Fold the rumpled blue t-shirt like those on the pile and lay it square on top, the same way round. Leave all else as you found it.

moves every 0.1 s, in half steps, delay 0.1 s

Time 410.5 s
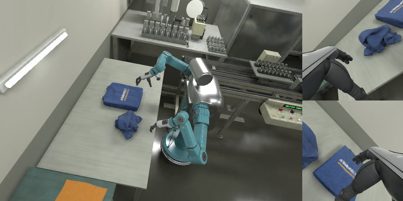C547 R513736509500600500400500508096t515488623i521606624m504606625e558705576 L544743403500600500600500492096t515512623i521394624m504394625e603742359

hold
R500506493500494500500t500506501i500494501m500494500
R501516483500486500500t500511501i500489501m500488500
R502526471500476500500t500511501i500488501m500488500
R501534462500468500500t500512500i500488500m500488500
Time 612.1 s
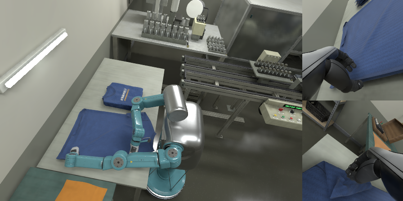C547 R502788368500600500468500405000t515546623i522554627m504546623e504746464 L406794371497600499537501407038t515479624i521426625m504427626e483735346

R498500501t500498500i500497499m499505502
hold
Rt500500499i500497499
Rt500501499
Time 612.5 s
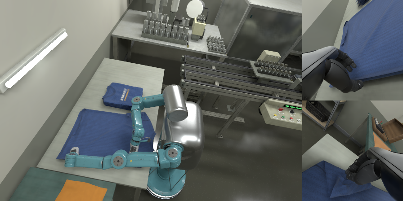C547 R502788369500600500468500405000t514543623i522551626m503550625e504746464 L406794371497600499537500407038t515479624i521426625m504427626e483735346

hold
R500500500500502500500i500501500
R496500500500508500500t501495500i501507501m499505501 Le505514488
R490500503500514500500t500483501i502517502m498516502 L504500500500498500500
R486500504500522500500t501475501i501528503m500520501 L506500499
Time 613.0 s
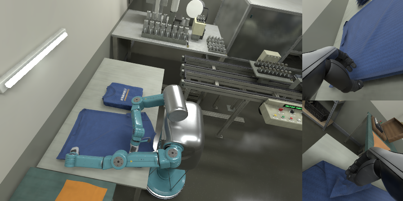C547 R501788369500600500465500406000t514540623i522551626m503553626e504746464 L406794371497600500537501407038t515479624i521426625m504427626e483739342

R482502506500528500500i500521500 L507500500502498499500
R484502505498530501500i498516499m502512499 L505500501502496499500
R485502506500530500500t500496500i498504498m501506499 L507502500
R487502505500530500500t500499500i499500498 L506502499499498498500
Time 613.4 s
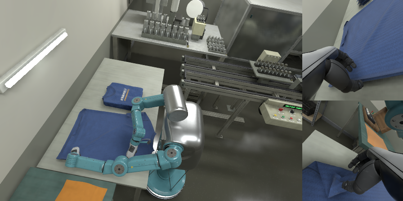C547 R498788370500600500447500415043t515517624i522578627m503574626e504748463 L407794371498600500540501408038t515479624i521426625m504427626e485744337

R488502503501530502500 L504502500501496497500
R490504503501530502500t500501500 L504500502
R490504503500528500500 L503502501502496499500
R492506502500528500500i499499500m501500500e504500486 L502502499
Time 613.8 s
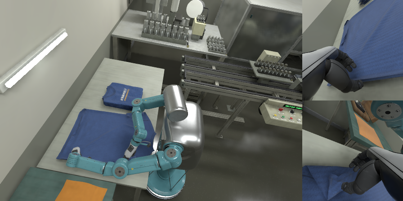C547 R495789371500600500429500429043t515517624i522576625m503575625e505749461 L408794371499600500542500409038t515479624i521426625m504427626e486746336

R494506501500530500500t500501500 L502502499500498500500
R497506502500530500500 L503502501500496500500
R498510501500528500500 L502506499
R498518501501518502500 L500508500
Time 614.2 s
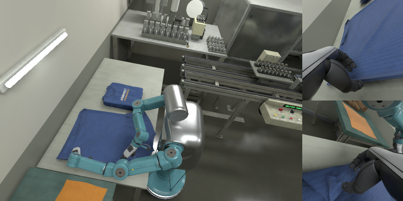C547 R494790371500600500416500446042t515518624i521575625m504575625e506751457 L409795371499600500544500410038t515479624i521426625m504427626e486746335

R500526500 L500512500
R500528500502502499500 L500514500
R500524500 L500512500
R500514500
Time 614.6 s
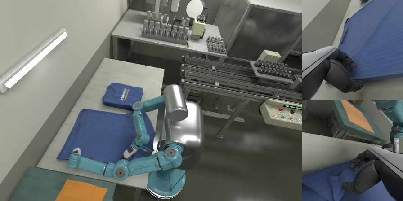C547 R494795371500600501413500451042t515518624i521575625m504575625e507753456 L409797371499600500544501410038t515479624i521426625m504427626e487747335

L500502500
hold
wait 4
L500498500
hold
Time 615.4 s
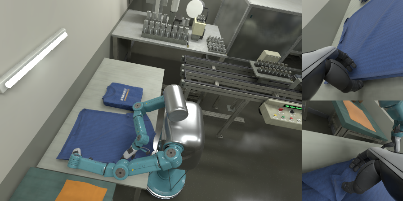C547 R494796371500600500413500451042t515518624i521575625m504575625e507754456 L409798371499600500544501410038t515479624i521426625m504427626e487747336

hold
R500502500
hold
hold
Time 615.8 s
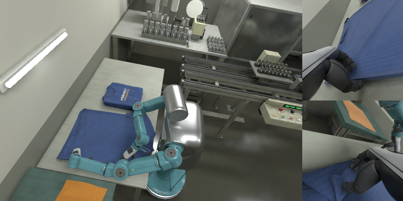C547 R494796371500600501413500451042t515518624i521575625m504575625e507754456 L409798371499600500544501410038t515479624i521426625m504427626e487747335

R500502500
R500504500
R500506500
R500506500
R500506500
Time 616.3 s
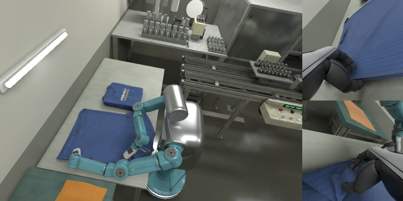C547 R494797371500600501413500451042t515518624i521575625m504575625e508754456 L409798371499600500544501410038t515479624i521426625m504427626e487747335

R500506500
R500506500
hold
Ri500501500
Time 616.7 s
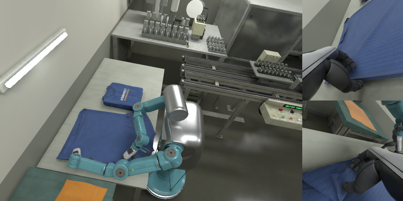C547 R494798371500600500413500451042t515518624i521575625m504575625e508755456 L409798371499600500544501410038t515479624i521426625m504427626e487747335

Rt501501501
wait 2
Ri501500500 L500502500
Rm499501500 L500504500
L500508500
L500508500
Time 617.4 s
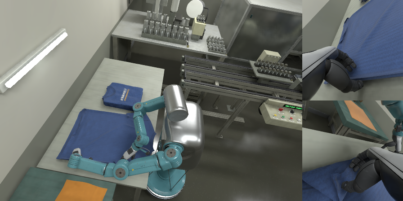C547 R494798371500600501413500451042t515518625i522575625m504576625e508755456 L409798371499600500544501410038t515479624i521426625m504427626e487747336

Rt500500499i500501500 L500508500
L500508500
L500508500499500498500
R500500500m501500500 L500500500500500500500
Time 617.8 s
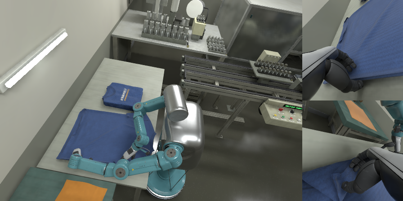C547 R494798371500600501413500451042t515518624i522576625m503576625e508755456 L409799371499600501544501410037t515479624i521427625m504427625e486747336

Ri499500500
hold
Lm501499500
L500502500499500498500
hold
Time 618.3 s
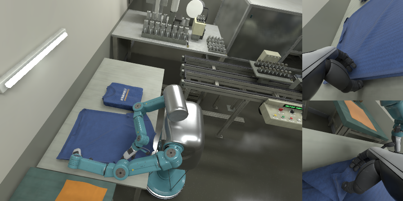C547 R494798371500600501413500451042t515518624i521576625m504576625e508755456 L409799371499600501544501410038t515479624i521427625m504427625e487747336

hold
Rm500499500 Lt500496500i500505500m499504500
Rt501500501
Ri501500500 Lt500496500i500505500m500505500
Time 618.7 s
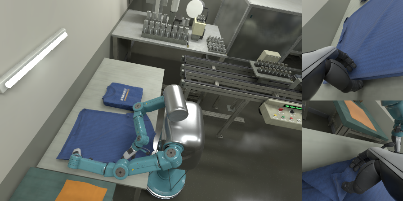C547 R494798371500600501413500451042t515518624i521576625m504575625e508755456 L409799371499600500544501410034t515478624i521429625m504429625e486747336

Lt500497500i500505500m500505500
Ri501499500m499500500 Lt500497500i500505500m500505500
L502504499t500497500i500505500m500505500
L502506499t500497500i500505500m500505500
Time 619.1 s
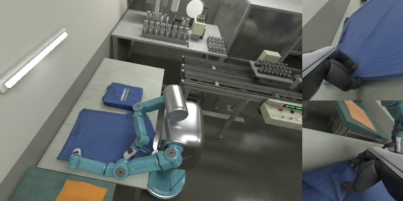C547 R494798371500600501413500451042t515518625i522575625m504575625e508755456 L409799371500600500544501410024t516474624i521434625m504434625e487747336

Lt500496500i500505500m500505500
Ri499500500 L499506498i500505500m500505500
Rt500500499 Lt499496500i500506500m500505500
Lt499496500i500506500m500505500
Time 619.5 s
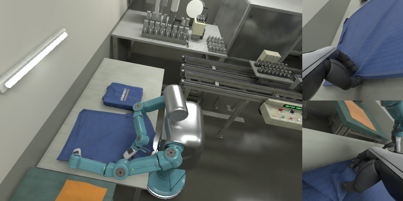C547 R494798371500600501413500451041t515518625i521575625m504575625e508755456 L409799371499600501544501410015t516470624i521440626m504440625e486747336

Rm501500500 L501508497t500496500i500506500m500505500
Lt500496500i500506500m500505500
Rm501501500 Lt500495500i500506499m500505500
Lt500495500i500507499m500505500
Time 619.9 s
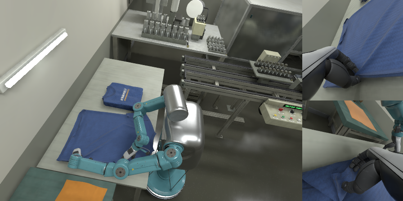C547 R494798371500600500413500451042t515518624i521575625m504575625e508755456 L409799371499600501544501410005t515466624i521446626m504446626e486747336

L501506497t500494500i500506499m500506500
Lt500493500m500506500
Rt500500501 L501508497t501489497i499507498m500503498
Ri501501501 Lt503476492i498514494m501508496
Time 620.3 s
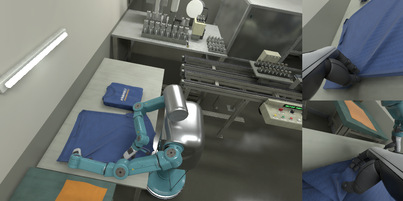C547 R494798371500600500413500451042t515518624i521575625m505576625e508755456 L409799371499600501544501410001t514466626i522450626m504451626e486747336

Rm499500501 L501508497t504465485i497521490m501512494
Lt504465484
hold
Li496521489
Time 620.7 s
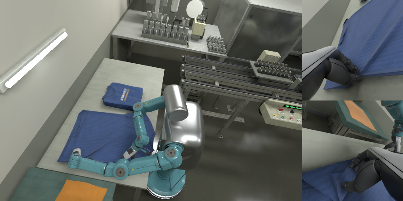C547 R494798371500600500413500451042t515519625i522576626m504576626e508755456 L409799371499600500544501410000t515466626i521451625m508451626e486747336

Ri500500499m500500499
L502506499
Ri499500499
hold
Rt500499499
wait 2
L502508499
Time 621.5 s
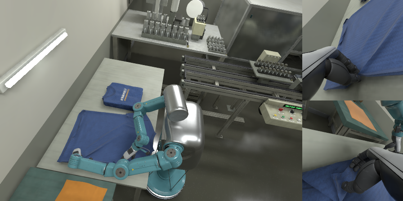C547 R494798371500600500413500451043t515518624i521576626m504576625e508755456 L409799371499600500544501410000t516465626i522451625m508451626e487747336

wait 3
Ri501500501
Rt500500501
Ri501499501
Ri500499500
Rt500501500i500497499
Rt500506499i500492499m500496500
Rt500506500i500494500
Ri500495500m500496500
Rt500504500i500495500m500496500
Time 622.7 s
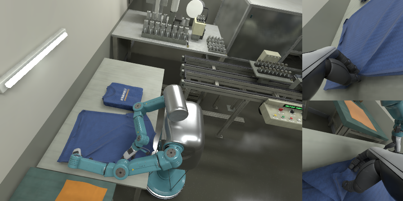C547 R494798371500600501413500451033t515523624i522569626m504572625e508755456 L409799371499600500544501410000t516465626i522451625m508451626e487747336

Rt500505500i500494500m500496500
Rt500505500m500496500
Rt500505500i500494500m500496500
Rt500505500i500494500m500496501
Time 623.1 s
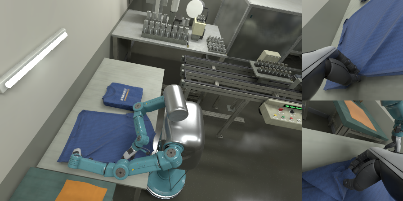C547 R494798371500600500413500451024t515527625i522564626m504568625e508755456 L409799371499600500544501410000t516465626i522451625m508451626e487747336

Rt500505500i500494500m500496501
Rt500505500i499493500m500495500
Rt500506499i499493499m500494499
Rt500506499i500492499m500494499
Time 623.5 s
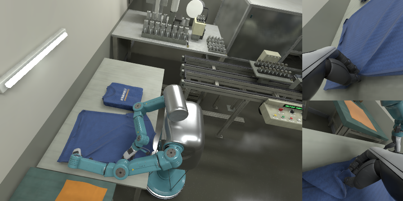C547 R494798371500600500413500451013t515532625i521557626m504563626e508755456 L409799371499600500544501410000t516465626i522451625m508451626e487747336

Rt500506500i500493499m500494500
Ri500494499m500495500
Rt500505500i500494499m500495500
Rt500507499m500494499
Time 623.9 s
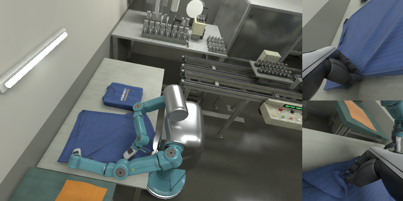C547 R494798371500600500413500451003t515536625i521551626m504556626e508755456 L409799371499600500544501410000t516465626i522451625m508451626e487747336

Rt500507499m500494499
Rt500503499i499498500m500494500
Rm501494500
Rt500506498i499497499m501498499
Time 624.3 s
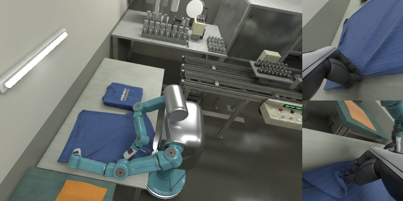C547 R494798371500600500413500451001t515536626i522551626m503552627e508755456 L409799371499600500544501410000t516465626i522451625m508451626e487747336

Rt501518495i499489496m501496497
Rt503528490i498482493m500493495
Rt504534485i497478490m500490494
hold
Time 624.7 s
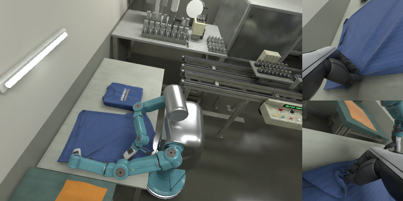C547 R494798371500600501413500451000t514537625i521550626m504551626e508755456 L409799371499600500544501410000t516465626i522451625m508451626e487747336

hold
Rt505533485i497480490
hold
Rm503490495
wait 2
